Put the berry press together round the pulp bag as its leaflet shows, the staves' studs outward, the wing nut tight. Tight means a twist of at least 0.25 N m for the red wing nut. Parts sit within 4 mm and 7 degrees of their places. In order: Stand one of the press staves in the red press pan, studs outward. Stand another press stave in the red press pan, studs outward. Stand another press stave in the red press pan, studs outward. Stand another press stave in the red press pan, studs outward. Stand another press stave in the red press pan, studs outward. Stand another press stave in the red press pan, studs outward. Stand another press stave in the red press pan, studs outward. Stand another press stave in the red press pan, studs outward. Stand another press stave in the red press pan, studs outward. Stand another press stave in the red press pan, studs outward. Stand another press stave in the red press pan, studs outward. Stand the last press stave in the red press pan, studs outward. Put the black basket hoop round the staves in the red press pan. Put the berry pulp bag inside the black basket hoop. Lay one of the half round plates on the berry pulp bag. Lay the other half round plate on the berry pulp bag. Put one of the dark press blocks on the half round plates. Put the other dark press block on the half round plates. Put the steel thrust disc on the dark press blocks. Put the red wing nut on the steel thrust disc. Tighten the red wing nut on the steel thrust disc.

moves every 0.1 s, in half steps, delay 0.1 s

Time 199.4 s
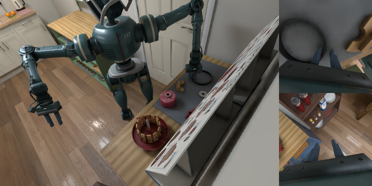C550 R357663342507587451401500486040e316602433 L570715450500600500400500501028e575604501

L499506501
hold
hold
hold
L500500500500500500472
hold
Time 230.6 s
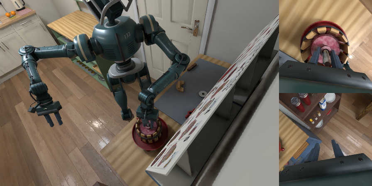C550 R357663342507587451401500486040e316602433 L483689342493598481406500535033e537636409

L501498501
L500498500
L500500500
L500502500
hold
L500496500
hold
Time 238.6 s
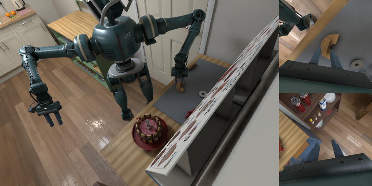C550 R357663342507587451401500486040e316602433 L543706434500600500598500478031e578619493

hold
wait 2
L501502499
L501508499
L501512499
L499512499
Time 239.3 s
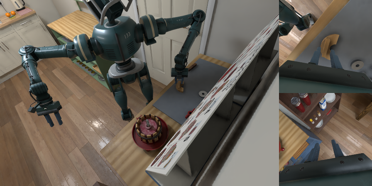C550 R357663342507587451401500486040e316602433 L542708434500600500597500478031e578620492

L500512500
L500512500
L501510499
L500510500
L500510500
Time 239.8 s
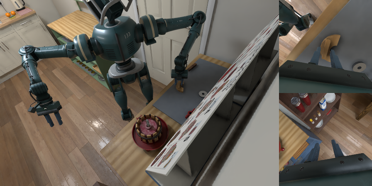C550 R357663342507587451401500486040e316602433 L543711434500600500598500478031e578621491

L500508500
L500506500
L500506500
hold
hold
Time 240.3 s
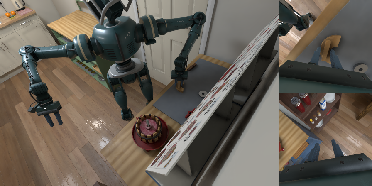C550 R357663342507587451401500486040e316602433 L542713434500600500598500478031e578622490

hold
L500500500500500500468
hold
hold
hold
hold
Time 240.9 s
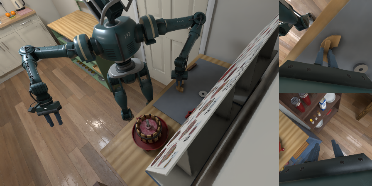C550 R357663342507587451401500486040e316602433 L542713434500600500598500478013e578622490

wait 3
L500494500
L500488500
L500478500
L500470500
L499460499
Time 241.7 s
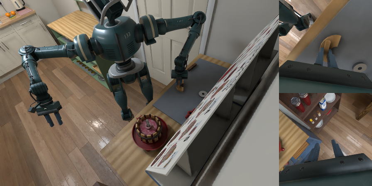C550 R357663342507587451401500486040e316602433 L543710434500600500598500478013e578621491

L499454499
L497450492500494500500
L497448483500488500500
L492454473500480500500
L491462466500474500500
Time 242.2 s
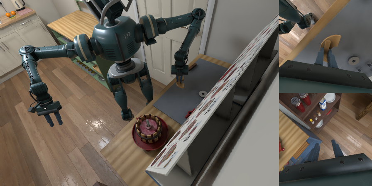C550 R357663342507587451401500486040e316602433 L542697432500600499599500484013e578618493

L492472459500470500500
L492480456500466500500
L490484452500464500500
L490486452500462500500e504514446
L489486454500462500500
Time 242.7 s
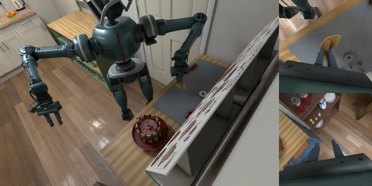C550 R357663342507587451401500486040e316602433 L539690421500600499599500514013e579623482

L489484454500464500500
L489484454500464500500
L490484452500464500500
L489484451500462500500
L487484452500462500500
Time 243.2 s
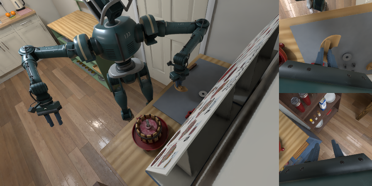C550 R357663342507587451401500486040e316602433 L536686408500600500589500546013e579626468

L487484452499464499500
L489484451499464499500
L489484451500462500500
L489482451500462500500
L489482451500464500500
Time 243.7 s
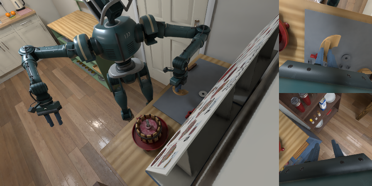C550 R357663342507587451401500486040e316602433 L533682395500600500568500573013e576628455

L490482452500464500500
L490484452500462500500
L492482451499462499500e485494458
L490482452499464499500e483492457
L490484452500464500500
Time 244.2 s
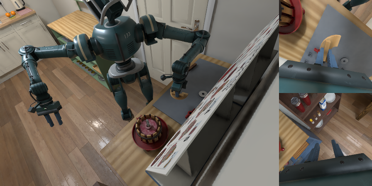C550 R357663342507587451401500486040e316602433 L531677383501600500539500592013e572627443

L490486452500464500500
L489482451499462501500
L486484451497462500500
L483484451500462500500
L482486450500464500500
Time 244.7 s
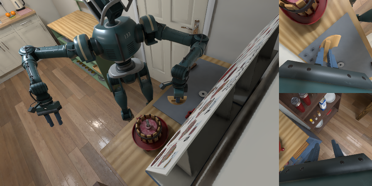C550 R357663342507587451401500486040e316603433 L527674370500600500506500600013e566627432

L479486444500464500500
L474486443499466499500
L469488440499468499500
L463490440499470499500
L456494442500474500500
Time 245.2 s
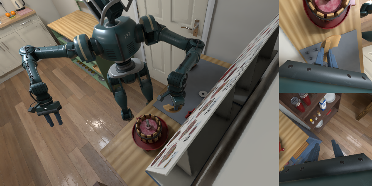C550 R357663342507587451401500486040e316603433 L521670355501600500475500597013e554626419

L453498445499480501500
L453500448497484500500
L453500450499486499500
L450500450500488500500e435484461
L450502450500488500500
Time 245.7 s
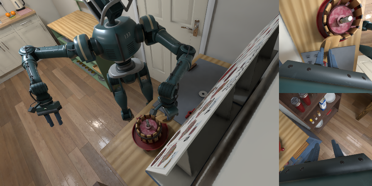C550 R357663342507587451401500486040e316602433 L508670341501600500459500591013e538624407

L452502452499488499500
L452502452497488500500
L453504456499490501500
L457508473500492500500
L462510494499494499500
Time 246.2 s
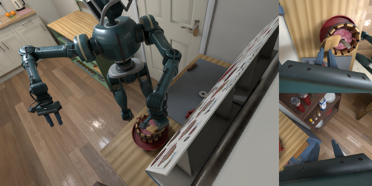C550 R357663342507587451401500486040e316602433 L496671329500600501450499586013e518621400

L472512512
L481512520
L485512524
L485510522
L488510519
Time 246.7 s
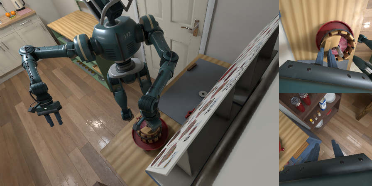C550 R357663342507587451401500486040e316602433 L489674333501600499448501585013e521625401

L493506513
L496504507501500501500
hold
hold
hold
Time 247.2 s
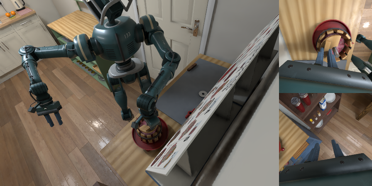C550 R357663342507587451401500486040e316602433 L488675335500600500448500585013e523626401

hold
L501502499
L501506499
L500510500
L500512500
L499512501
L499512501
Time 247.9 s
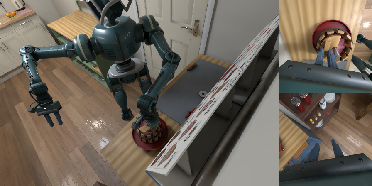C550 R357663342507587451401500486040e316602433 L488677335500600500448500585013e522627401

L500512500
L501512499
L501512499
L500512500
L500512500
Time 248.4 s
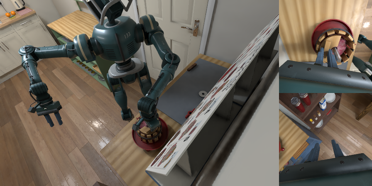C550 R357663342507587451401500486040e316602433 L488681335500600500448500585013e522629401

L500512500
L500510500
L500510500
L499508499
L499508499
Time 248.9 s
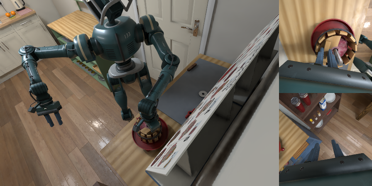C550 R357663342507587451401500486040e316602433 L488683335500600500448500585013e522630402

L500506500
L501506501
L501504501
L501504501
L500504500
